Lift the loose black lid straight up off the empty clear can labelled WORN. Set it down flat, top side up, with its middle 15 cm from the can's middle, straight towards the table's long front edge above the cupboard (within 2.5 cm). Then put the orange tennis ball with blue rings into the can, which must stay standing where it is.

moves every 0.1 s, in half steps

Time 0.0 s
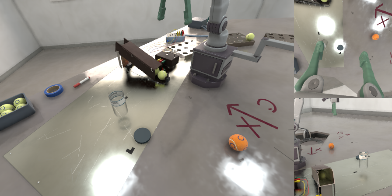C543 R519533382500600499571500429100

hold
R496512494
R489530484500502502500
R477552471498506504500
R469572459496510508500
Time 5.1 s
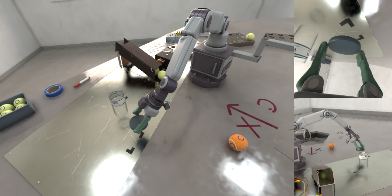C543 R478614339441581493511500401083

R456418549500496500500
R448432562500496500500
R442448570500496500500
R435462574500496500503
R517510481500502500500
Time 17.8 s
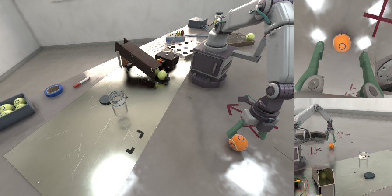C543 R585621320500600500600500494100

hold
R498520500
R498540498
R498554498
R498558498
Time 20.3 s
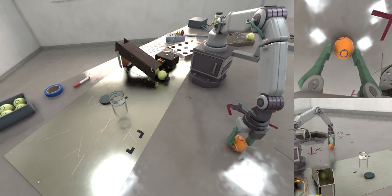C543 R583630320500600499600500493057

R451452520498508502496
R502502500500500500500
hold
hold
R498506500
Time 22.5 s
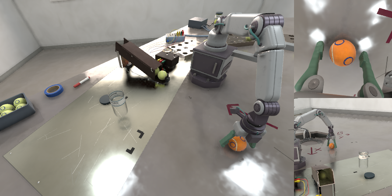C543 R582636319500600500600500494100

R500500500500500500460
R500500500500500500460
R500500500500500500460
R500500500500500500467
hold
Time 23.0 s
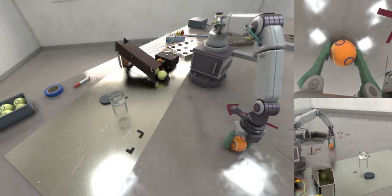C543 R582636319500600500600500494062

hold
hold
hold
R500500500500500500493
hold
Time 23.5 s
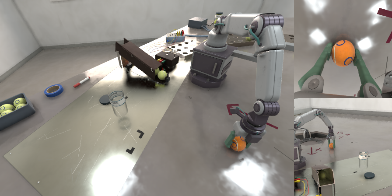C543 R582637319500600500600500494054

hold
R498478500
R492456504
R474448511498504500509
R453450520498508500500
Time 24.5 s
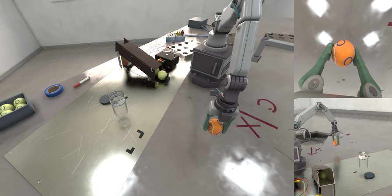C543 R556620330497600496597502476052

R405474541494524506500
R403474541494524506500
R403474539494524506500
R405476541494526504500
R405476541496526504500
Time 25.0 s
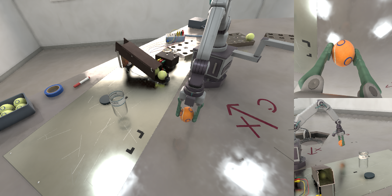C543 R529613342491599490588503453052

R403474539496524506500
R403474539494524506500
R403476541494524506500
R403476541494524506500
R405474539494524506500
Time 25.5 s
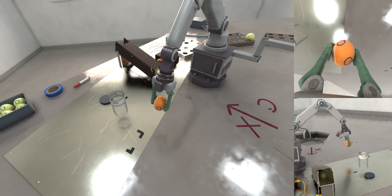C543 R502606353484598488575504434052

R405474539494524506500
R403476541494524506500
R403476541494524506500
R403474541494526506500
R403474541494524504500
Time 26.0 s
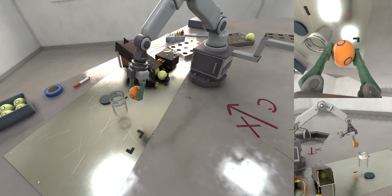C543 R475599365477596486557502418052

R407476539496520504500
R411478537496518504500
R423482531498512504500
R439488526498506504500
R461504517
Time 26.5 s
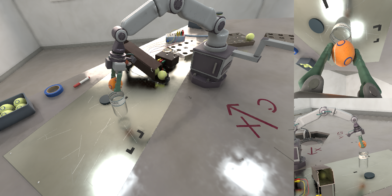C543 R453594375473595486545500411052

R478518507
R490516502
hold
hold
hold
hold
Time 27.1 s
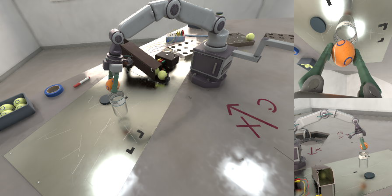C543 R450597376472595486545500411052

R502514500
R504530500
R504532500
R504526500
R502514500
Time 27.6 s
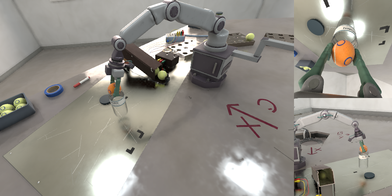C543 R451603376472595486545500411052

hold
hold
R500500500500500500540
R500500500500500500540
R500500500500500500540
R500500500500500500534
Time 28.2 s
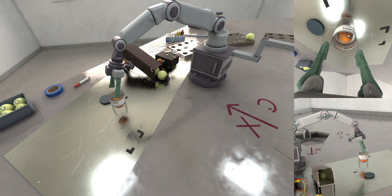C543 R451603376472595486545500411085

hold
hold
R500498500
R500482500
R502462500
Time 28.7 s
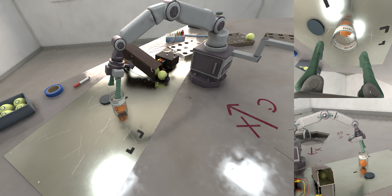C543 R451602376472595486545500411100

R506442502
R512430506
R518432509
R522442511
R520458511
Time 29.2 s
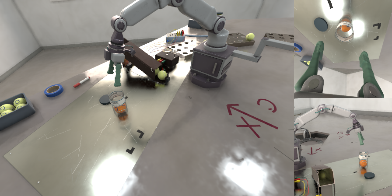C543 R455585377472595486545500411100

R514470508
R508484504
hold
hold
hold
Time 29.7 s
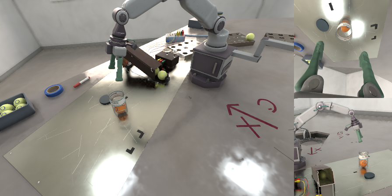C543 R457581379472595486545500411100

hold
hold
hold
hold
hold
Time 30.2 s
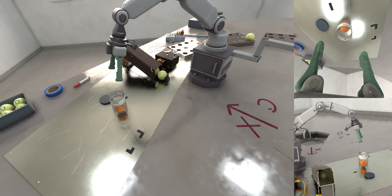C543 R457581378472595486545500411100

done
